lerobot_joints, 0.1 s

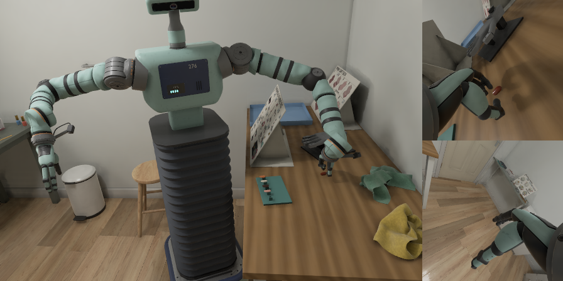R joints -46 70 36 126 84 -59 30, 285 -478 222, 0 0 -100, 100 0 0, 81, tips 13 -10 103, 18 89 104, 3 90 105. L joints 42 68 -76 74 -126 107 -29, 308 487 21, 0 2 -100, 98 -18 -1, 15, tips 14 -20 90, 14 -59 91, 5 -37 62. Torso joints 327. Base. Camera 1165 -184 676, -88 21 -42, 27 96 -8
{"right_j1.pos": -45.8, "right_j2.pos": 69.6, "right_j3.pos": 36.1, "right_j4.pos": 126.3, "right_j5.pos": 84.5, "right_j6.pos": -59.2, "right_j7.pos": 29.7, "right_grip.pos": 100, "right_thumb_x.pos": 12.6, "right_thumb_y.pos": -10.3, "right_thumb_z.pos": 103.3, "right_index_x.pos": 17.8, "right_index_y.pos": 89.0, "right_index_z.pos": 104.3, "right_middle_x.pos": 3.4, "right_middle_y.pos": 89.5, "right_middle_z.pos": 105.3, "left_j1.pos": 42.4, "left_j2.pos": 67.6, "left_j3.pos": -76.4, "left_j4.pos": 74.4, "left_j5.pos": -126.4, "left_j6.pos": 106.6, "left_j7.pos": -28.6, "left_grip.pos": 19, "left_thumb_x.pos": 13.7, "left_thumb_y.pos": -20.0, "left_thumb_z.pos": 90.2, "left_index_x.pos": 14.3, "left_index_y.pos": -59.2, "left_index_z.pos": 91.4, "left_middle_x.pos": 5.4, "left_middle_y.pos": -36.8, "left_middle_z.pos": 62.2, "t1.pos": 326.9, "forward.pos": 0.0, "left.pos": 0.0, "turn_left.pos": 0.0}

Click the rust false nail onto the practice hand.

{"right_j1.pos": -45.8, "right_j2.pos": 69.6, "right_j3.pos": 36.1, "right_j4.pos": 126.3, "right_j5.pos": 84.5, "right_j6.pos": -59.2, "right_j7.pos": 29.7, "right_grip.pos": 100, "right_thumb_x.pos": 12.6, "right_thumb_y.pos": -10.2, "right_thumb_z.pos": 103.3, "right_index_x.pos": 17.8, "right_index_y.pos": 89.0, "right_index_z.pos": 104.3, "right_middle_x.pos": 3.4, "right_middle_y.pos": 89.4, "right_middle_z.pos": 105.3, "left_j1.pos": 42.3, "left_j2.pos": 67.7, "left_j3.pos": -76.1, "left_j4.pos": 74.2, "left_j5.pos": -126.0, "left_j6.pos": 106.2, "left_j7.pos": -29.3, "left_grip.pos": 19, "left_thumb_x.pos": 13.7, "left_thumb_y.pos": -19.9, "left_thumb_z.pos": 90.2, "left_index_x.pos": 14.3, "left_index_y.pos": -59.3, "left_index_z.pos": 91.4, "left_middle_x.pos": 5.4, "left_middle_y.pos": -36.9, "left_middle_z.pos": 61.5, "t1.pos": 326.8, "forward.pos": 0.0, "left.pos": -0.1, "turn_left.pos": 0.0}
